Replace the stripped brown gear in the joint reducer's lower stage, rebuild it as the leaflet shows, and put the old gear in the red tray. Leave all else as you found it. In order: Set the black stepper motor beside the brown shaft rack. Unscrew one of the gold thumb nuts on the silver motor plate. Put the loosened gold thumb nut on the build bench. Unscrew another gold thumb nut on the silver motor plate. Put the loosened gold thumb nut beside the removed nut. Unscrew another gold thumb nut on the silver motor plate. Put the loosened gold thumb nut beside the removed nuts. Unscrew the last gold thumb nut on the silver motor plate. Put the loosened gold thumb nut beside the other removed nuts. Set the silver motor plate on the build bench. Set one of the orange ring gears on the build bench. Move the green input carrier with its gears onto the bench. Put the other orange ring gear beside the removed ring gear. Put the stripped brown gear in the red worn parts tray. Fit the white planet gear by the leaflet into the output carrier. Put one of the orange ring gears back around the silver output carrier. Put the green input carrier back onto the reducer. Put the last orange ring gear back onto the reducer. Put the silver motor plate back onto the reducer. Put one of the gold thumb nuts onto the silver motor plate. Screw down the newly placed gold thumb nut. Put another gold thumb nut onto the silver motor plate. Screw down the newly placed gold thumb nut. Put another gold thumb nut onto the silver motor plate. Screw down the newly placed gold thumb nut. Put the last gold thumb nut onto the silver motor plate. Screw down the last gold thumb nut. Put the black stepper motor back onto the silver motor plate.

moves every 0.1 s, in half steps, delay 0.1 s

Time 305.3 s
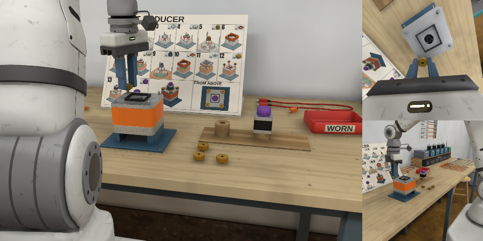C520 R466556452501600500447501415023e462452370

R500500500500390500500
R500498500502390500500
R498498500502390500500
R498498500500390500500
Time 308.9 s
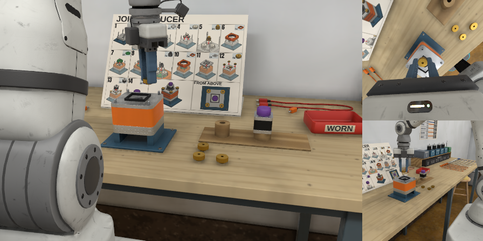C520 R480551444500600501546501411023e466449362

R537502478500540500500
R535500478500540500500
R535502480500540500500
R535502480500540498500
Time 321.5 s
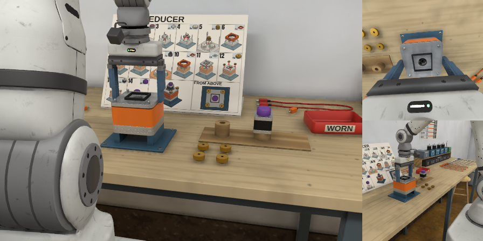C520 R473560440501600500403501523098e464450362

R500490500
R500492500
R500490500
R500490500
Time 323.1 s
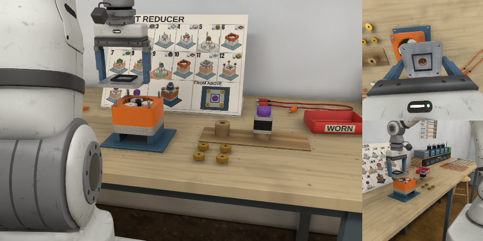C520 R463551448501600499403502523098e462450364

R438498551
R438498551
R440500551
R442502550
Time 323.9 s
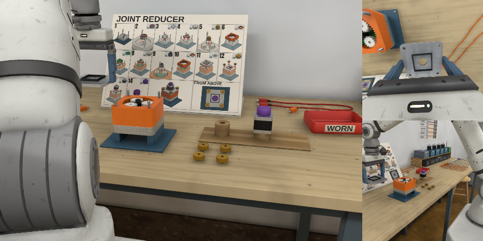C520 R441557467501600499403501523098e453459382

R498580500
R500580498
R500568498
R500556498
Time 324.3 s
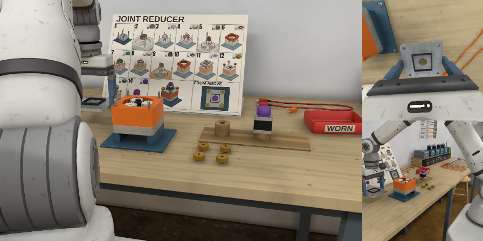C520 R440574468501600499403501523098e452463389

R500542500
R500530500
R500514498
R500504498
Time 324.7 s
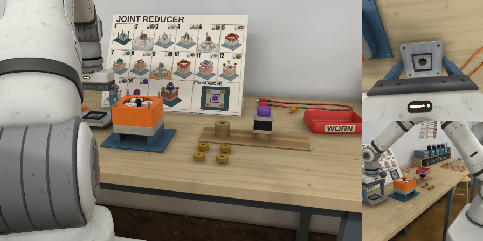C520 R440582468501600500403501523098e451467393

hold
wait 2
R498500500
R498502500
hold
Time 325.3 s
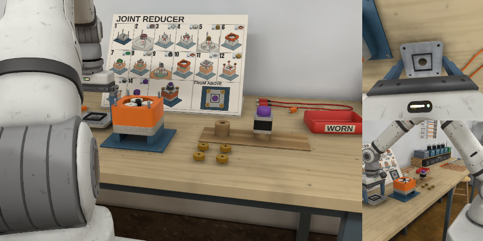C520 R440583468501600500403501523098e451467393

R500502500
R500502500
R500504500
R500502498
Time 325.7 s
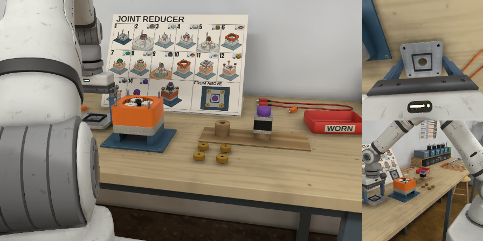C520 R440583468501600500403501523098e451467394

R500504498
R500504498
R500504498
R500504500
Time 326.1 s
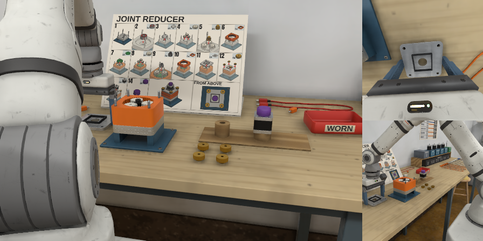C520 R440584468501600500403501523098e451468394

R500498500
hold
hold
hold
hold
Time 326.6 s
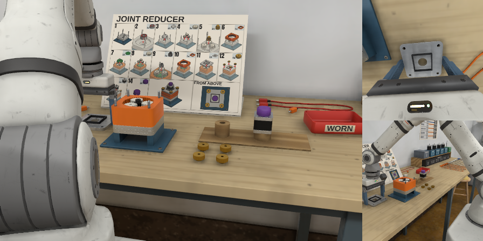C520 R440584468501600500403501523098e451468394

hold
R500500500500500500514
hold
hold
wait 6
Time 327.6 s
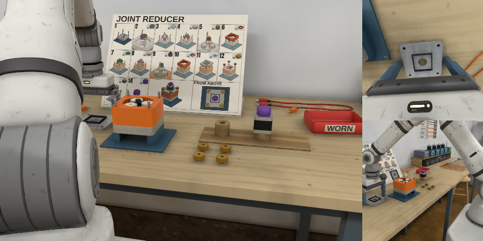C520 R440584468501600500403501523110e451468394

hold
R500484498
R500468498
R502448498
R502436498
R500422498
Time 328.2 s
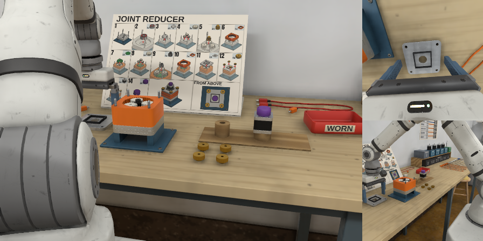C520 R440579467501600500403501523110e451465391

R498414498
R500410498
R507414495
R524426481
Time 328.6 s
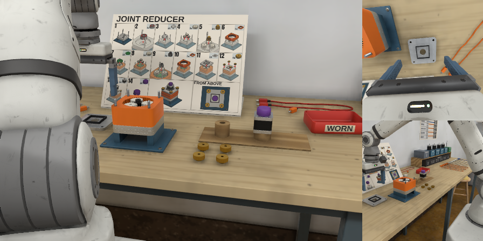C520 R440562467501600500403501523110e452460384

R542444465
R558470452
R567488447
R571498444
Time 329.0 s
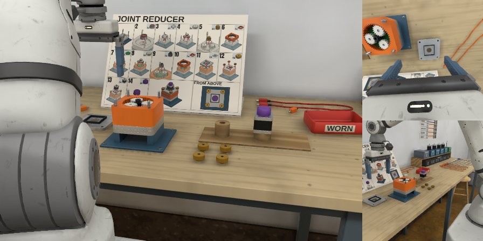C520 R447550461501600500403501523110e456455375

R571500442
R569500444
R569502444
R563506447
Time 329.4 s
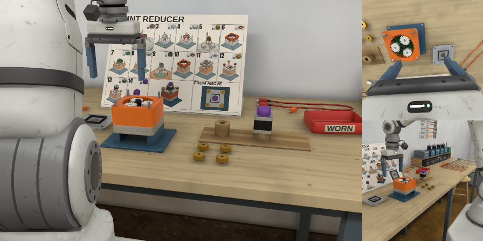C520 R462550449501600500403501523110e461450365

R552514454
R532522471
R513528489
R502520498
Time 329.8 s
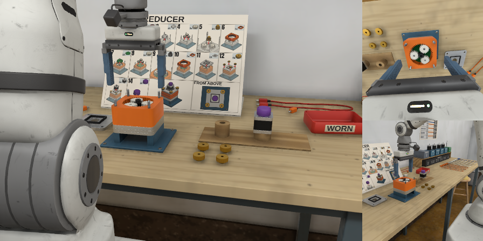C520 R472553440501600500403501523110e464448359

hold
R500500500
hold
hold
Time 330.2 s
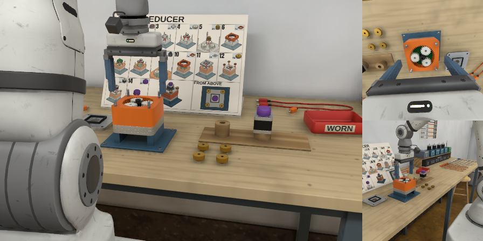C520 R473555440501600500403501523110e464449360

hold
R500512500
R500524500
R500534500
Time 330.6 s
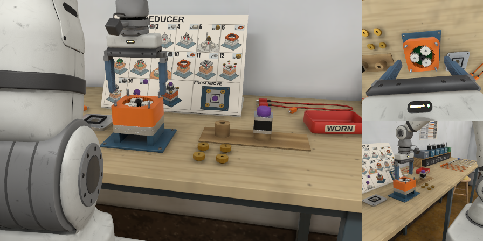C520 R473557440501600500403501523110e464449360

R500532500500502500500
R500532498
R498530500
R498518500
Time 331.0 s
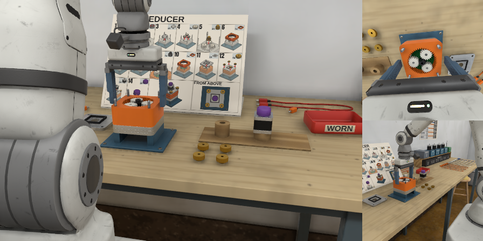C520 R473564440501600499403501524110e464450364

hold
hold
R500500500500500500495
R500500500
R500500500500500500495
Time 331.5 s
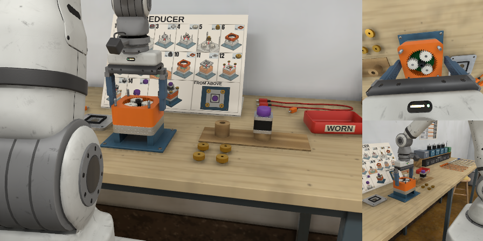C520 R472565440501600499403501524107e464450365

R500498500500500500495
R500500500500500500495
R500500500500500500495
R498500500500500500495
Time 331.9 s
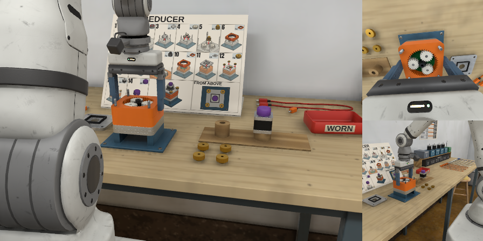C520 R473565440501600499403501524098e464451365

hold
R498500500500500500495
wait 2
R498498500
R498494500
R498490500
R500488500
R500488500
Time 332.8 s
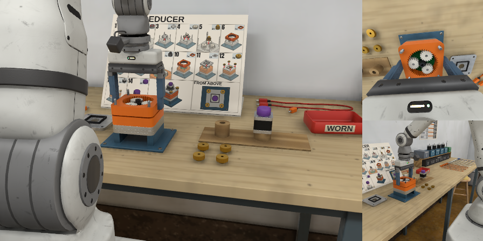C520 R473564440501600499403501524097e464450365

R500488500
R500488500
R500488500
R500488500
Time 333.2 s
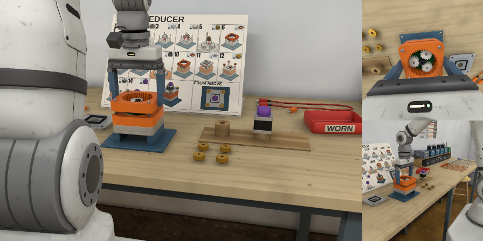C520 R473562440501600499403501524097e464450364

R500488500
R500488500
R500490500
R500490500
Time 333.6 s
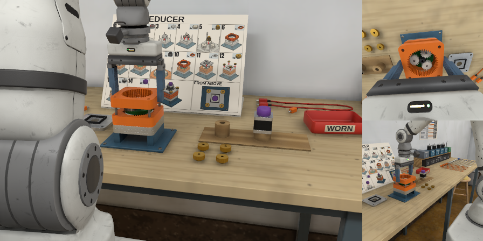C520 R473560440501600499403501524097e464449362

R500490498
R502490498
R502490500
R500490502
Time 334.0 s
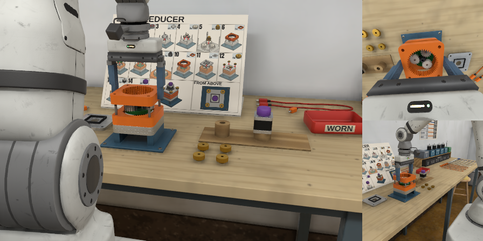C520 R473558440501600499403501524097e464449361

hold
hold
hold
R500496500
R500492500
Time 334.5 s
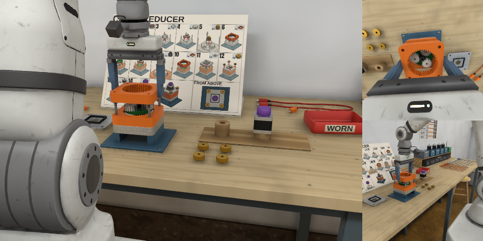C520 R473557440501600499403501524097e464449361

R500490498
R500490498
R500490498
R500490500
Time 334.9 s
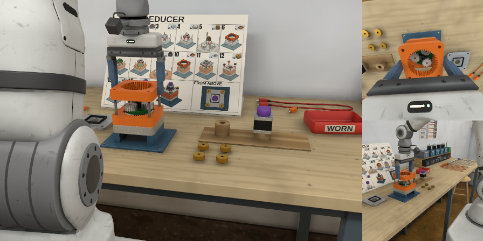C520 R473556440501600499403501524097e464449360

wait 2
R500498500
hold
R500496500
R500488500
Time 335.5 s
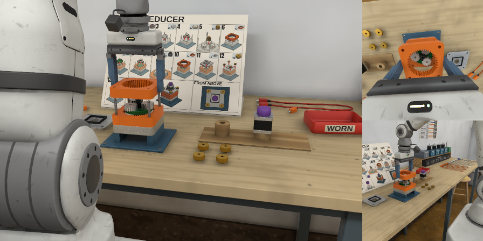C520 R473554440501600499403501524097e464449360

R498476500
R488466499
R474464497
R448474494
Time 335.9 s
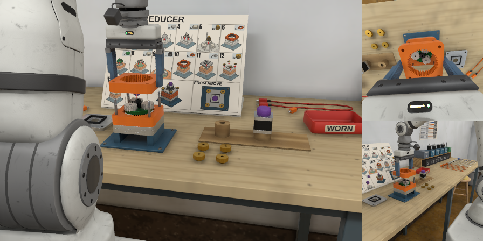C520 R472551440501600499403501524097e463448358

R428490494
R420502495
R422504495
R422504495
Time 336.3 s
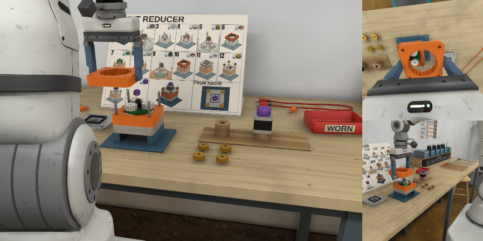C520 R459548439502600499403502524097e460447355

R420504493
R418504492
R422508493
R434526494
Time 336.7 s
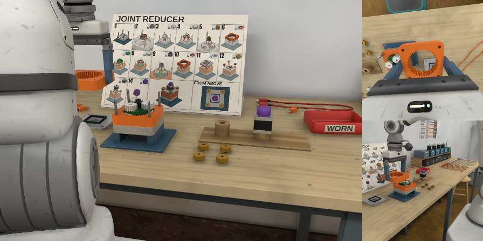C520 R443549438502600499403502524097e456447355

R452550496
R476570499
R494578501
R502580502
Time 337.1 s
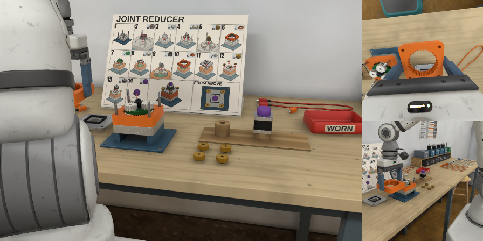C520 R433558437502600499403502524097e453449360

R500578502
R500568502
R500558500
R502542498
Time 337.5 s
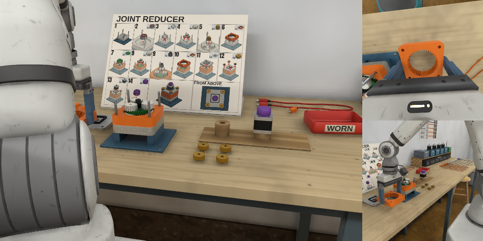C520 R433574437501600499403502524097e450453369

R500532496
R500516498
hold
hold
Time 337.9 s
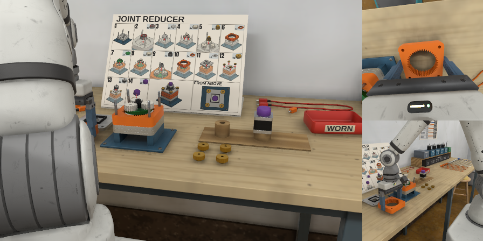C520 R433581437501600499403501524097e449455374

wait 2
R500500500
R500502498
R500504498
R500504500
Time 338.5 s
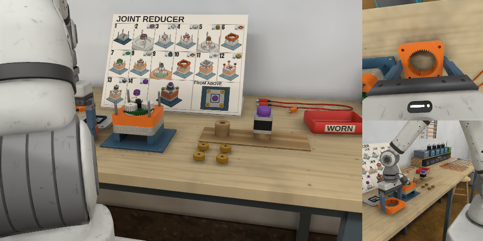C520 R433582437501600499403501524097e449455374

R500504500
R500504500
R500504500
R500504500
